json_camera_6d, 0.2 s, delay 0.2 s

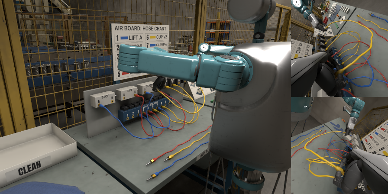R 292 -100 1324, -1 95 32, -84 16 -52, 1, tips 18 35 106, 19 58 107, 7 44 63. L 55 -26 1101, -35 88 31, -46 13 -88, 1, tips 17 -36 106, 20 -59 107, 7 -44 63. Base. Camera 541, 0 -95 -30
{"right": {"position": [0.292, -0.100, 1.324], "rotation": [0.543, 0.271, -0.795, -0.840, 0.161, -0.518], "gripper": 0.001, "thumb": [0.018, 0.035, 0.106], "index": [0.019, 0.058, 0.107], "middle": [0.007, 0.044, 0.063]}, "left": {"position": [0.055, -0.026, 1.101], "rotation": [0.814, 0.453, -0.363, -0.462, 0.126, -0.878], "gripper": 0.001, "thumb": [0.017, -0.036, 0.106], "index": [0.020, -0.059, 0.107], "middle": [0.007, -0.044, 0.063]}, "base": [0.000, 0.000, 0.000]}

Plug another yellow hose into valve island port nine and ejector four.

{"right": {"position": [0.273, -0.106, 1.342], "rotation": [0.700, 0.237, -0.674, -0.714, 0.209, -0.668], "gripper": 0.000, "thumb": [0.020, 0.052, 0.095], "index": [0.022, 0.043, 0.098], "middle": [0.007, 0.044, 0.063]}, "left": {"position": [0.072, -0.039, 1.144], "rotation": [0.684, 0.528, -0.504, -0.618, 0.051, -0.785], "gripper": 0.000, "thumb": [0.020, -0.053, 0.095], "index": [0.022, -0.042, 0.097], "middle": [0.007, -0.045, 0.063]}, "base": [0.000, 0.000, 0.000]}
